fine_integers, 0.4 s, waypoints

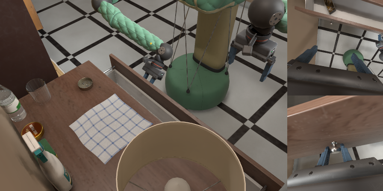R 707 187 75, 72 0 -70, 0 -100 -1, 34. L 617 639 434, 0 0 -100, 0 -100 0, 110. Camera 1242 896 1008, -39 -53 -75, -75 66 -7
70670,18677,7458,-28884,71,-12228,3417,61672,63889,43381,31397,-21,-54,11000

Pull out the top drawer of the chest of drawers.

56912,18483,7437,-29003,-44,-12041,2412,61599,63906,43394,31399,-20,-64,11000
